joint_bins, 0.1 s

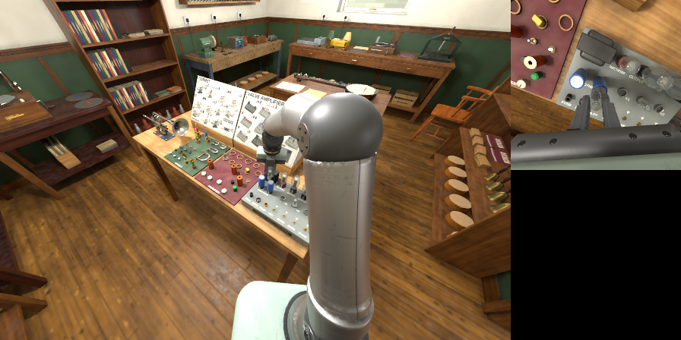R joints -22 23 -8 103 4 54 15, 520 134 188, 1 -1 -100, -4 -100 0, 17. Torso joints 505. Head 5 46. Camera 13 156 718, 70 6 -72, 8 -100 0

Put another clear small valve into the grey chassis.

129 121 126 139 128 124 131 24 128 128 128
